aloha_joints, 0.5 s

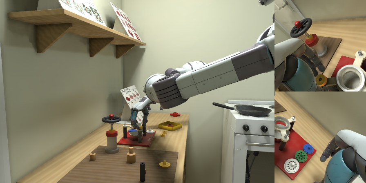R joints 79 66 -72 101 68 -49 16, 728 -358 165, 0 0 -100, 93 38 0, 38, tips 22 18 153, 21 98 155, 8 54 93. L joints 84 7 -83 79 39 -114 127, 732 -77 116, 0 0 -100, -46 -89 0, 36, tips 21 -28 153, 34 -85 154, 9 -84 154. Torso joints 523. Base. Camera 282 1089 457, 37 -92 -12, -93 -37 -1
[1.469, 0.123, -1.451, 1.383, 0.675, -1.996, 2.223, 0.30, 0.021, -0.028, 0.153, 0.034, -0.085, 0.154, 0.009, -0.084, 0.154, 1.377, 1.151, -1.261, 1.759, 1.192, -0.848, 0.271, 0.32, 0.022, 0.018, 0.153, 0.021, 0.098, 0.155, 0.008, 0.054, 0.093, 0.523, 0.000, 0.000, 0.000]

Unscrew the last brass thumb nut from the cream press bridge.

[1.531, 0.179, -1.554, 1.473, 0.707, -1.862, 2.115, 0.29, 0.021, -0.030, 0.154, 0.034, -0.086, 0.154, 0.009, -0.084, 0.154, 1.375, 1.150, -1.263, 1.759, 1.189, -0.848, 0.273, 0.32, 0.021, 0.018, 0.153, 0.022, 0.097, 0.155, 0.008, 0.054, 0.093, 0.523, 0.000, 0.000, 0.000]
